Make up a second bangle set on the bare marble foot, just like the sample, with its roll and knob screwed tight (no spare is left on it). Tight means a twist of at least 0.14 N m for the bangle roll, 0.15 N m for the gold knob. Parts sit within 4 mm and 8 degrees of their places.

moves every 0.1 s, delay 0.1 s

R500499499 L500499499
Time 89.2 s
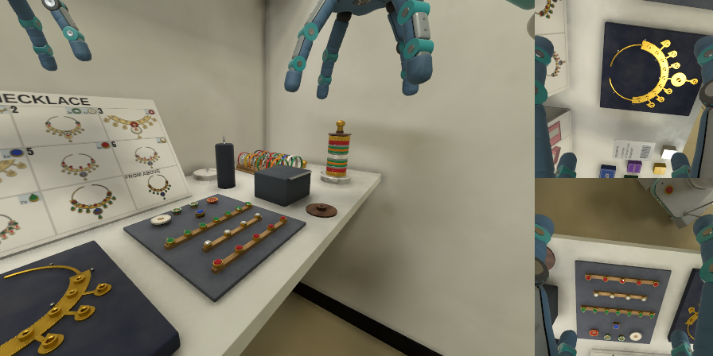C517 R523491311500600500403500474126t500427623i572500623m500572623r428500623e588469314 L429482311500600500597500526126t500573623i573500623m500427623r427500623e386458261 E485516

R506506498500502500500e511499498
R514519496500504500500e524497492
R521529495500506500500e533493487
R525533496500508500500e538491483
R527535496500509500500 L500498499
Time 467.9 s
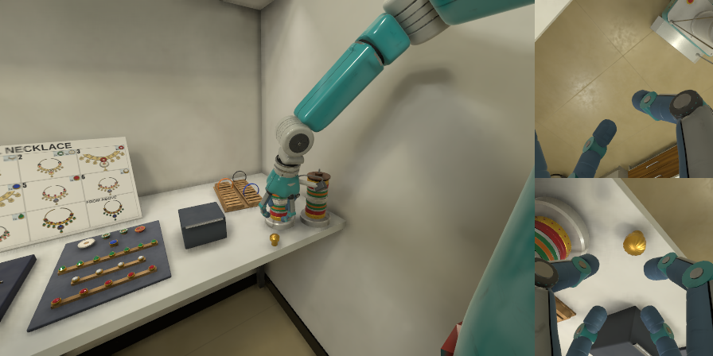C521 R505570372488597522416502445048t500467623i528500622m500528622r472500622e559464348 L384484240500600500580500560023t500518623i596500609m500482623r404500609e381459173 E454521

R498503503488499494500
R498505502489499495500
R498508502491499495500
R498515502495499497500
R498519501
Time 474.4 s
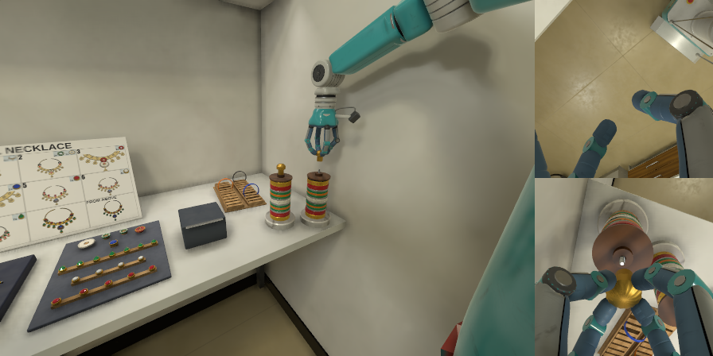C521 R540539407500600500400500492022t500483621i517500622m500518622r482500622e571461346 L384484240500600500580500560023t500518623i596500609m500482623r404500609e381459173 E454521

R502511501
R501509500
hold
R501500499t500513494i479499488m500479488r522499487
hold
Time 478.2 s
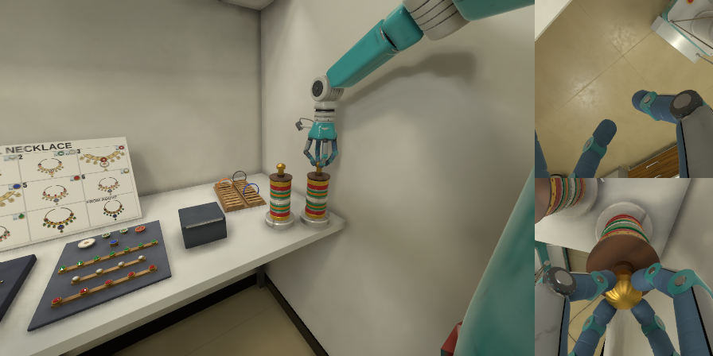C521 R540547408500600500598500482021t500483621i517500621m500517621r482500621e567463348 L384484240500600500580500560023t500518623i596500609m500482623r404500609e381459174 E454521

R501504500500549499500i474498484r527498483
R501504500500531500500i474498484r527498483
Ri474498484r527498483
Ri474498484r527498483
Ri474498484r527498483
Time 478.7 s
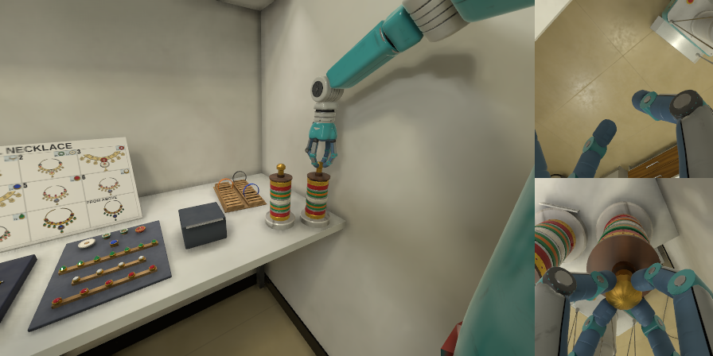C521 R540547408500600500573501431022t500483621i517500622m500518622r482500622e567463348 L384484240500600500580500560023t500518623i596500609m500482623r404500609e381459174 E454521

Rt500513494i480499489m500480489r521499488
R500503500t500504498i493499497m500493497r508499497
R500501500t500499500i501500500m500501500r499500500
R500500500t500498500i502500500m500502500r498500500
R501498500500497500500t500497500i503500500m500502500r497500500
R501498499500479500500t500497500m500502500
R500498499500460500500r498500500
R501498499500452500500r499500500
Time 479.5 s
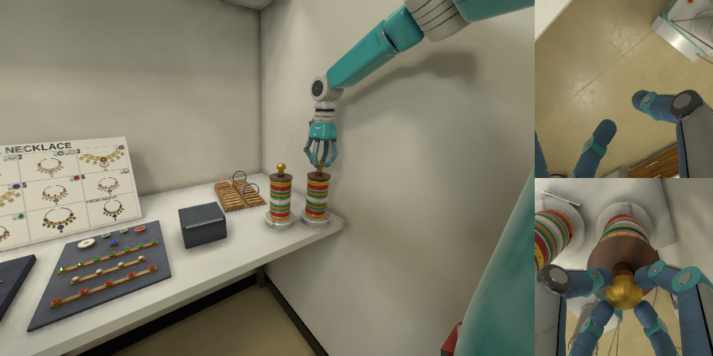C521 R540547407500600500590500457029t500479622i521500622m500521622r478500622e568464347 L384484240500600500580500560023t500518623i596500609m500482623r404500609e381459173 E454521

R502498499500451500500t500498500i503500500m500502500r498500500e502501500
R502498499500450500500t500498501i503500501m500503501r497500501
R500498500500450500500t500497501i504500501m500503501
R501498500500450500500
R501498499500450500500t500498501m500502501r498500501
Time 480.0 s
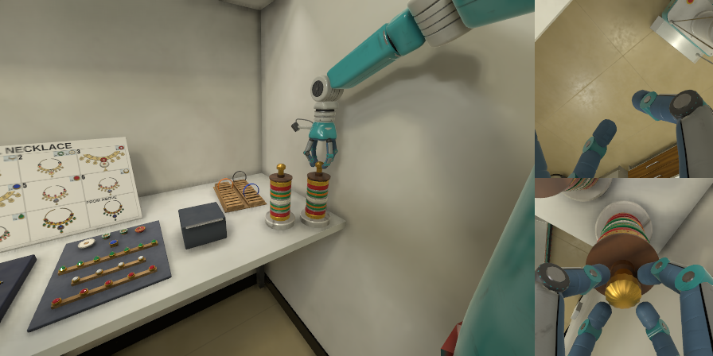C521 R540547407500600500592500540035t500476622i524500623m500524623r476500623e569465347 L384484240500600500580500560023t500518623i596500609m500482623r404500609e381459173 E454521

R501499499500450500500r499500500e501500499
R501499499500450500500m500501500r499500500
R499498500500450500500
R500499500500450500500
R501498500500450500500
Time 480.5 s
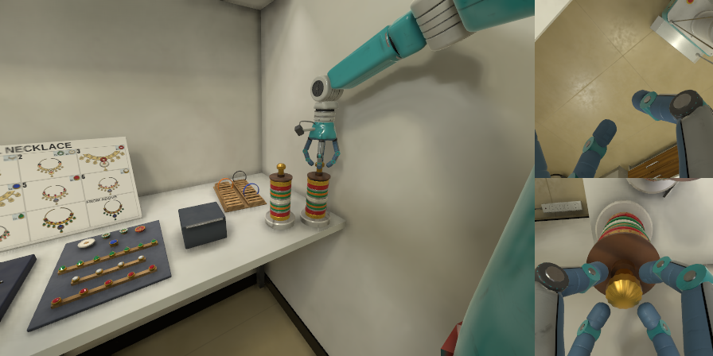C521 R540547407500600500521500598038t500474623i525500623m500526623r474500623e570466347 L384484240500600500580500560023t500518623i596500609m500482623r404500609e381459173 E454521

R501498499500450500500e501501500
R500498499500450500500
R500498499500450500500
R501498500500450500500
R501498500500451500500e501502500
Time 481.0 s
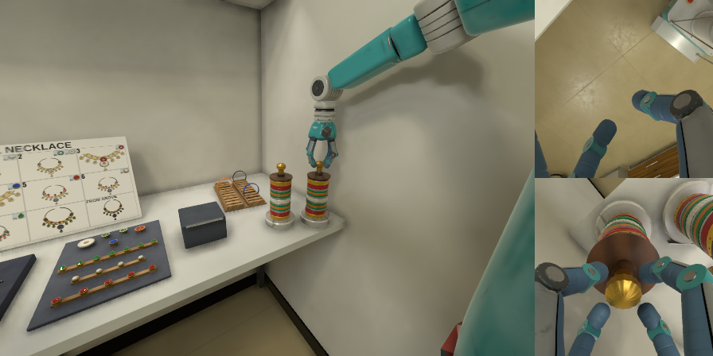C521 R540547407500600500432500574038t500474623i525500623m500526623r474500623e572468347 L384484240500600500580500560023t500518623i596500609m500482623r404500609e381459173 E454521

R501498499500451500500
R500498498500450500500
R501498499500450500500e501501500
R501498500500453500500
R500498499500471500500
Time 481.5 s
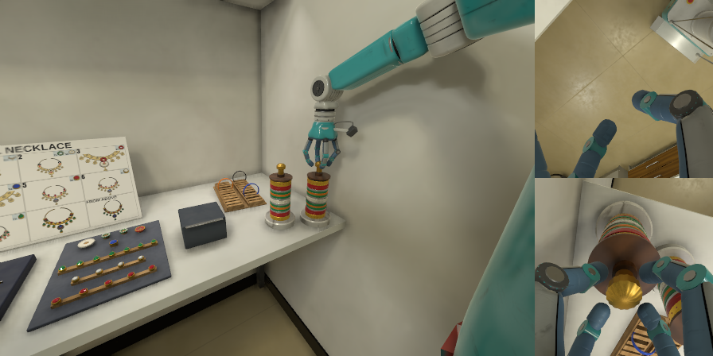C521 R540547407500600500401500489038t500474623i525500623m500526623r474500623e572469347 L384484240500600500580500560023t500518623i596500609m500482623r404500609e381459173 E454521

R500499499500490500500
hold
hold
R501497499t500504500i497500500m500496500r504500500
Rt500512500i489500500m500488500r512500500
Rt500512500
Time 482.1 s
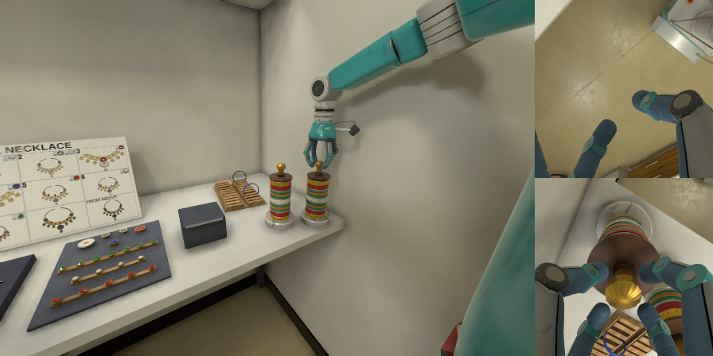C521 R540547407500600500404500472037t500475623i525500623m500525623r475500623e573469347 L384484240500600500580500560023t500518623i596500609m500482623r404500609e381459173 E454521

Rt500506500i491500500
R501501499t500507496i491500495m500489494r511500494
R501504499500504500500t500515489i480500486m500477485r523500485
R501503499500523500500t500521485i472500479m500470478r530500478
R501501499500543500500t500520487i474500482m500472480r528500480e497497501
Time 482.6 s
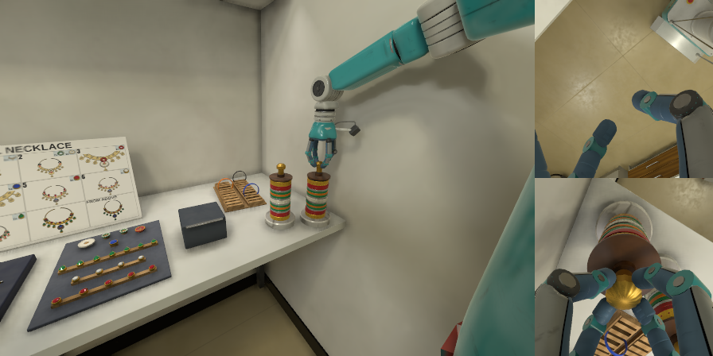C521 R540547407500600500402500479022t500483622i517500622m500518622r482500623e573470347 L384484240500600500580500560023t500518623i596500609m500482623r404500609e381459173 E454521

R501501500500553500500i475500484m500473482r528500482
R501500500499555500500t500519489
R501500500499555500500r527500482
R501501499500555500500t500517491i478500487m500476485r524500485
R501501499500555500500t500518489i476500485m500474483r526500483e497495500
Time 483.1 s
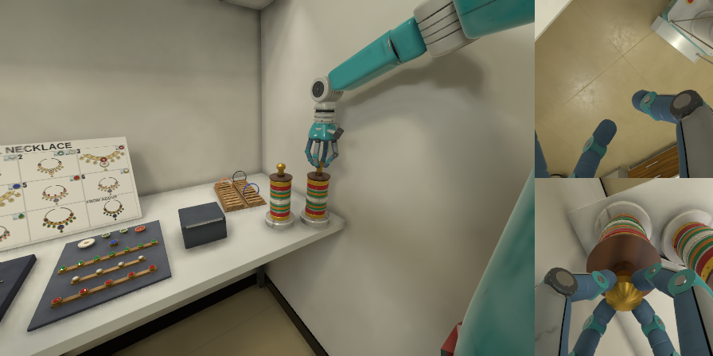C521 R540547407500600500429500570021t500483622i517500621m500518622r482500622e572468347 L384484240500600500580500560023t500518623i596500609m500482623r404500609e381459173 E454521

R502501500500555500500t500519489i475500484m500473482r527500482
R501501500500555500500
R502501499500555500500
R502501499500555500500
R501501500500555500500e495498502
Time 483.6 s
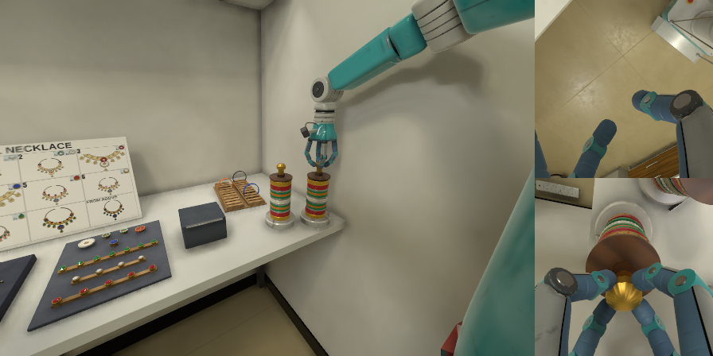C521 R540547407500600500524500597021t500483622i517500621m500518622r482500622e571467347 L384484240500600500580500560023t500518623i596500609m500482623r404500609e381459173 E454521

R501502500499554500500
R501502499500554500500
R501502499500555500500e496495500
R501502499500555500500
R501502499500555499500
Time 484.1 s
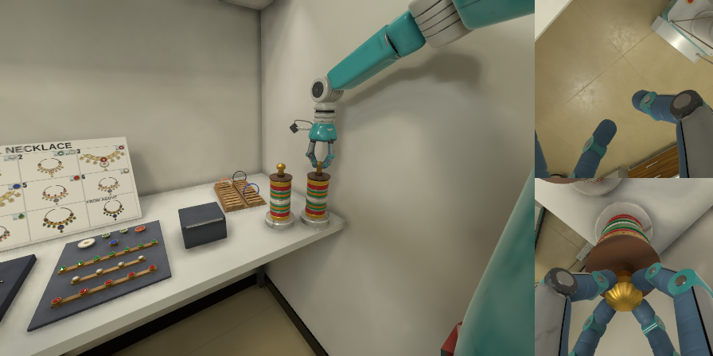C521 R540548407500600500596500528021t500483622i517500621m500518622r482500622e568464347 L384484240500600500580500560023t500518623i596500609m500482623r404500609e381459173 E454521

R501502499499554500500
R501502499499554500500
R501502499500551500500e495497501
R501502499500532500500
hold
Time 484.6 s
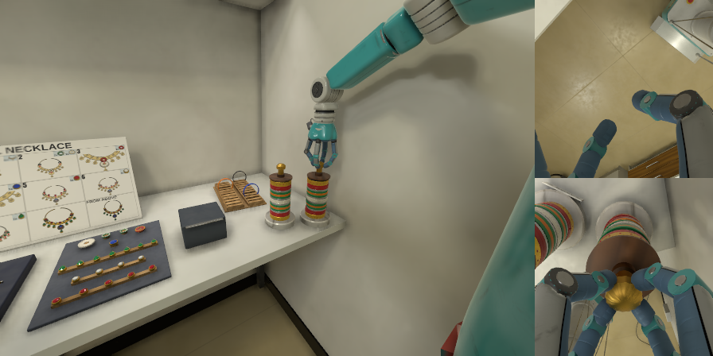C521 R540548407500600500581500442021t500483622i517500621m500518622r482500622e567463347 L384484240500600500580500560023t500518623i596500609m500482623r404500609e381459173 E454521

hold
hold
R501501499500500499500t500515492i480500489m500479488r521500488
R501499499t500505498i493500497m500492497r508500497
R501498499t500499500i501500500m500501500r499500500
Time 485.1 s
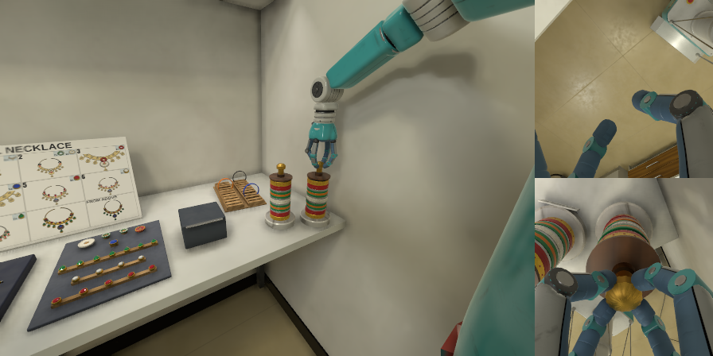C521 R540547407500600500575500434022t500483622i517500621m500518622r482500622e567463347 L384484240500600500580500560023t500518623i596500609m500482623r404500609e381459173 E454521

R501496499499496500500t500498500i502500500m500502500r498500500
R500496499500477500500t500497500i503500500m500503500r497500500
R500497499500456500500t500497500i503500500m500503500r497500500
R500497499500447500500
R501498500500446500500e502502500
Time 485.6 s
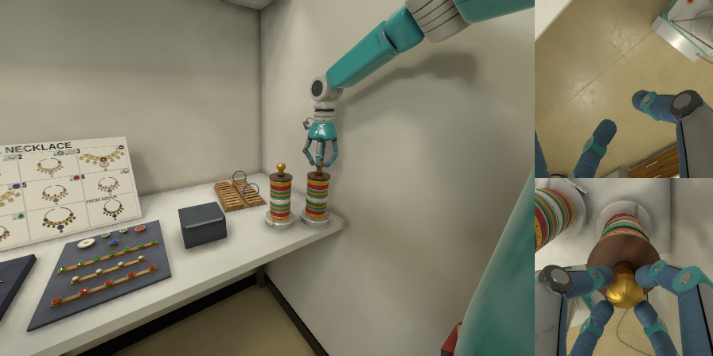C521 R540547407500600500599500483031t500478623i522500622m500522622r478500622e568464347 L384484240500600500580500560023t500518623i596500609m500482623r404500609e381459173 E454521

R501499500500446500500t500498500i502500500m500502500r498500500
R500498499500445501500t500497500i503500500m500503500r497500500
R502498499500445500500i503500501
R502498499500446500500m500502501e501501500
R501498499500446500500r499500501
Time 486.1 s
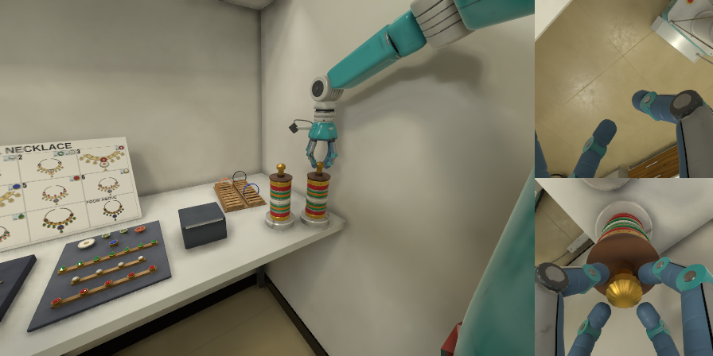C521 R540547407500600500565500576037t500475623i525500623m500525623r475500623e570465347 L384484240500600500580500560023t500518623i596500609m500482623r404500609e381459173 E454521

R500498499500446500500
R501498499500446500500
R501498499500445500500
R501498499500445500500t500499501e500501501
R500498500500446500500
